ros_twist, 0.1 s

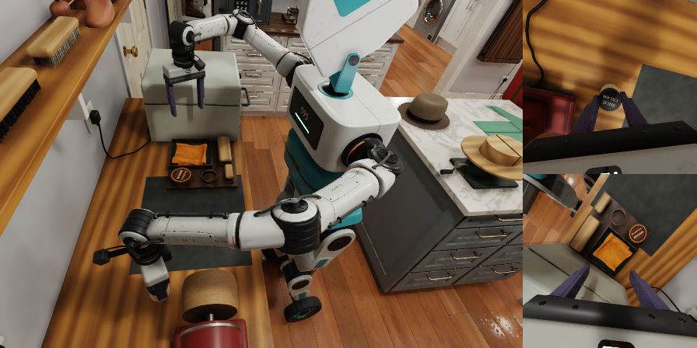R 449 -298 229, 0 1 -100, 94 35 1, 95. L 607 263 74, 0 0 -100, 22 -97 0, 49. Base. Camera 529 623 830, -29 -65 -71, -95 30 11

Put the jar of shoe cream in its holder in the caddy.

right_twist: {linear: {x: 0.002, y: -0.005, z: 0.008}, angular: {x: 0.00, y: 0.00, z: 0.00}}
right_gripper: {position: 0.095}
left_twist: {linear: {x: 0.003, y: 0.004, z: 0.075}, angular: {x: 0.00, y: 0.00, z: 0.00}}
left_gripper: {position: 0.040}
cmd_vel: {linear: {x: 0.000, y: 0.000}, angular: {z: 0.00}}
